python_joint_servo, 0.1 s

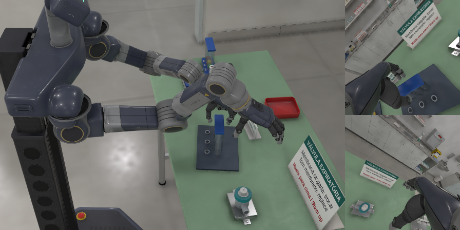R joints -11 87 32 68 -32 -109 -25, 620 -254 1225, 0 0 -100, 100 0 0, 96, tips 15 -12 123, 21 106 124, 4 106 125, -13 107 122, -28 104 102. L joints 28 55 -66 98 26 -89 47, 545 96 966, 0 0 -100, -100 2 0, 52, tips 15 -13 125, 24 -80 126, 7 -80 125, -10 -40 66, -22 -39 59. Torso joints 605. Base. Camera 409 -1283 2204, -2 75 -66, 100 2 0
right.servo_j([-0.193, 1.524, 0.550, 1.194, -0.554, -1.897, -0.433])
right.gripper.move(0.096)
right.move_thumb(0.015, -0.012, 0.123)
right.move_index(0.021, 0.106, 0.124)
right.move_middle(0.004, 0.106, 0.125)
right.move_ring(-0.013, 0.107, 0.122)
right.move_little(-0.028, 0.104, 0.102)
left.servo_j([0.497, 0.953, -1.159, 1.703, 0.451, -1.557, 0.818])
left.gripper.move(0.052)
left.move_thumb(0.015, -0.013, 0.125)
left.move_index(0.024, -0.080, 0.126)
left.move_middle(0.007, -0.080, 0.125)
left.move_ring(-0.010, -0.040, 0.066)
left.move_little(-0.022, -0.039, 0.059)
torso.move(0.605)
base.move(0.000, 0.000, 0.000)

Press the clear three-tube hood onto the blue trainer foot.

left.servo_j([0.512, 0.915, -1.181, 1.694, 0.420, -1.516, 0.815])
left.gripper.move(0.043)
left.move_thumb(0.015, -0.018, 0.124)
left.move_index(0.024, -0.074, 0.126)
left.move_middle(0.007, -0.076, 0.125)
left.move_ring(-0.010, -0.041, 0.065)
left.move_little(-0.022, -0.039, 0.058)
